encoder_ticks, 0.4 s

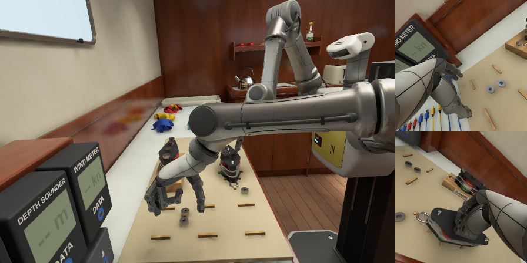R joints 155 24 -134 133 75 -33 139, 502 41 919, 0 0 -100, 100 -6 0, 16, tips 15 31 134, 26 65 136, 6 62 135, -12 47 60. L joints 109 84 -108 92 -85 49 -149, 661 371 935, 0 0 -100, -100 -1 0, 84, tips 10 -1 134, 25 -101 136, 7 -102 135, -11 -44 71. Torso joints 531. Base. Camera 593 818 1269, 3 -95 -32, -100 -1 -6
3814,2320,522,3560,2899,1673,3625,16,15,31,134,26,65,136,6,62,135,-12,47,60,3287,3007,819,3097,1080,2603,352,84,10,-1,134,25,-101,136,7,-102,135,-11,-44,71,531,0,0,2048

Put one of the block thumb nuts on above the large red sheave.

3789,2350,546,3562,2885,1647,3593,19,15,30,134,26,67,136,6,64,135,-12,47,60,3288,3007,819,3097,1080,2603,352,84,10,-1,134,25,-101,136,7,-101,135,-11,-44,71,530,0,0,2048
